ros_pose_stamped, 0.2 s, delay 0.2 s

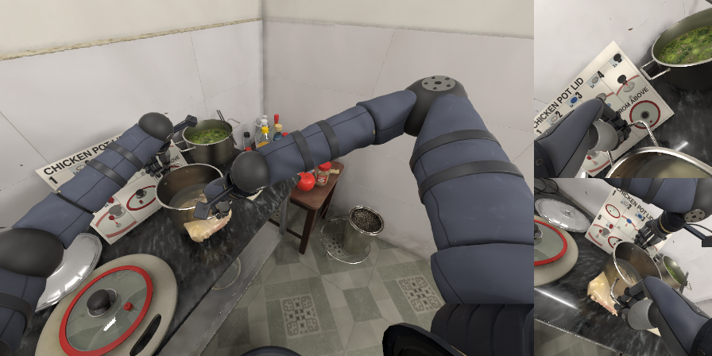R 471 -14 148, -1 0 -100, 84 54 0, 0, tips 16 48 122, 24 53 125, 5 44 123, -10 40 58, -21 41 52. L 703 132 147, 0 0 -100, -85 -53 0, 0, tips 14 -47 123, 21 -51 126, 4 -50 123, -13 -46 122, -28 -49 109. Base. Head -18 43. Camera 131 -25 577, 69 -23 -68, -31 -95 0
right_pose: {position: {x: 0.4705, y: -0.0140, z: 0.1483}, orientation: {x: -0.482, y: -0.876, z: 0.000, w: 0.003}}
right_gripper: {position: 0.0000}
right_thumb: {thumb_x: 0.0162, thumb_y: 0.0484, thumb_z: 0.1218}
right_index: {index_x: 0.0243, index_y: 0.0528, index_z: 0.1252}
right_middle: {middle_x: 0.0053, middle_y: 0.0442, middle_z: 0.1226}
right_ring: {ring_x: -0.0095, ring_y: 0.0405, ring_z: 0.0577}
right_little: {little_x: -0.0214, little_y: 0.0410, little_z: 0.0521}
left_pose: {position: {x: 0.7026, y: 0.1323, z: 0.1473}, orientation: {x: -0.876, y: 0.483, z: 0.002, w: 0.001}}
left_gripper: {position: 0.0000}
left_thumb: {thumb_x: 0.0138, thumb_y: -0.0465, thumb_z: 0.1231}
left_index: {index_x: 0.0210, index_y: -0.0514, index_z: 0.1255}
left_middle: {middle_x: 0.0037, middle_y: -0.0500, middle_z: 0.1233}
left_ring: {ring_x: -0.0129, ring_y: -0.0463, ring_z: 0.1215}
left_little: {little_x: -0.0280, little_y: -0.0486, little_z: 0.1094}
base: {forward: 0.0000, left: 0.0000, turn_left: 0.000}
head: {pan: -0.314, tilt: 0.751}

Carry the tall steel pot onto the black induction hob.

right_pose: {position: {x: 0.4706, y: -0.0146, z: 0.2139}, orientation: {x: -0.482, y: -0.876, z: -0.001, w: 0.001}}
right_thumb: {thumb_x: 0.0206, thumb_y: 0.0778, thumb_z: 0.1031}
right_index: {index_x: 0.0189, index_y: 0.0342, index_z: 0.1161}
right_middle: {middle_x: 0.0044, middle_y: 0.0322, middle_z: 0.1137}
right_ring: {ring_x: -0.0105, ring_y: 0.0417, ring_z: 0.0565}
right_little: {little_x: -0.0213, little_y: 0.0414, little_z: 0.0510}
left_pose: {position: {x: 0.7021, y: 0.1305, z: 0.2122}, orientation: {x: -0.876, y: 0.483, z: 0.001, w: 0.001}}
left_thumb: {thumb_x: 0.0198, thumb_y: -0.0798, thumb_z: 0.1033}
left_index: {index_x: 0.0189, index_y: -0.0302, index_z: 0.1148}
left_middle: {middle_x: 0.0043, middle_y: -0.0443, middle_z: 0.1203}
left_ring: {ring_x: -0.0117, ring_y: -0.0422, ring_z: 0.1193}
base: {forward: -0.0001, left: 0.0000, turn_left: 0.000}
